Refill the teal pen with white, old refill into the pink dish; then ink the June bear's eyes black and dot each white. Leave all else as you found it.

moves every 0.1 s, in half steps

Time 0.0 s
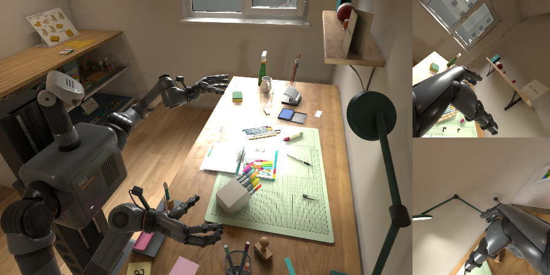C536 R494651370585509551551507414096t517487622i529606624m506607625r482607621e387707330 L514623508598501480480503402096t517513622i529394623m506393625r482393621e406673542

hold
R500498500 L500496500
R500490500e500490500 L500488500e500490500
R500478500e500478500 L500478500e498478499
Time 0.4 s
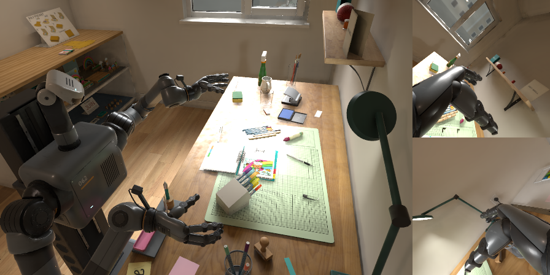C536 R494650370585509551551507414096t517487622i529606624m506607625r482607621e388707330 L514622508598501480480503402096t517513622i529394623m506393625r482393621e407672542

R500468500e497466501 L500468500e498468499
R500460500e500460500 L500460500e500460500
R500452500e505456499 L500452500e503454502
R500448500e507456500 L500450500e503454502
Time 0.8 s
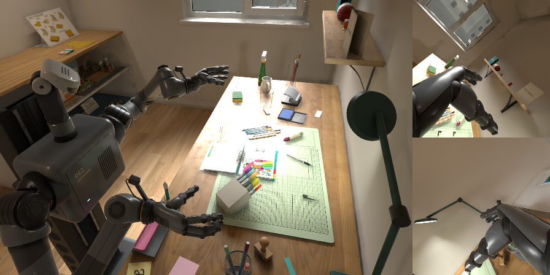C536 R494640370585509551551507414096t517487622i529606624m506607625r482607621e388698330 L514612508598501480480503402096t517513622i529394624m506393625r482393621e407664542

R498450499e504456500 L498452499e502456501
R498456499e500458500 L498456499e500458500
R500460500e500458500 L500458500e500458500
R500458500e500458500 L500458500e500458500
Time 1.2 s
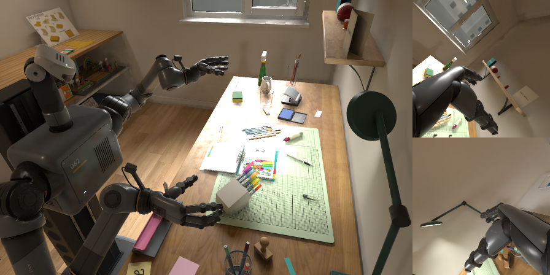C536 R494630370585509551551507414096t517487622i529606624m506607625r482607621e389689330 L514602508598501480480503402096t517513622i529394623m506393625r482393621e408654542

R500456500e500458500 L500458500e500458500
R500456500e500458500 L500458500e500458500
R500456500e500458500 L500456500e502458501
R500458500e500458500 L500456500e502458501
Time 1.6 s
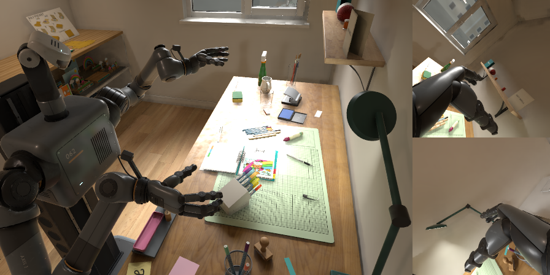C536 R494622370585509551551507414096t517487622i529606624m506607625r482607621e389679330 L514594508598501480480503402096t517513622i529394624m506393625r482393621e408645542

R500462500e498460499 L500460500e498460499
R500462500e498460499 L500462500e498460499
R500460500e498460499 L498462499e498460499
R498458499e500458500 L498458499e500458500
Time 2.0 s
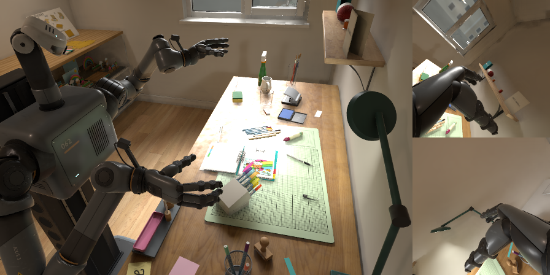C536 R494613370585509551551507414096t517487622i529606624m506607625r482607621e389670330 L514585508598501480480503402096t517513622i529394624m506393625r482393621e408636542

R498458499e500460500 L500458500e500458500
R500460500e499460502 L500460500e500460500
R500460500e497460501 L500460500e498460499
R500462500e496458500 L500462500e498460499
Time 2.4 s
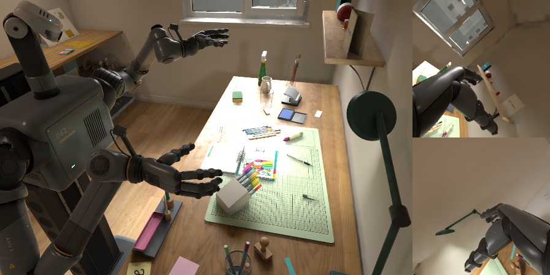C536 R494603370585509551551507414096t517487622i529606624m506607625r482607621e389661330 L514575508598501480480503402096t517513622i529394624m506393625r482393621e407627542

R500468500e491460499 L500468500e494462499
R500476500e490468501 L500476500e494470499
R500486500e495484501 L500486500e497484498
hold
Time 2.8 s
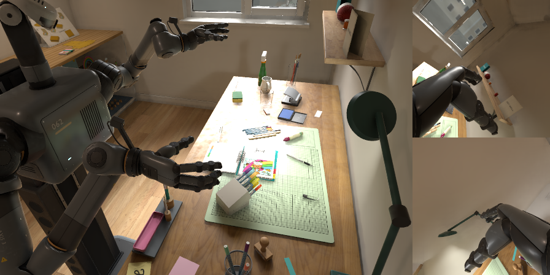C536 R494599370585509551551507414096t517487622i529606624m506607625r482607621e387655330 L514571508598501480480503402096t517513622i529394623m506393625r482393621e406621542

hold
hold
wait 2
B500500499
R500500500 B500500494
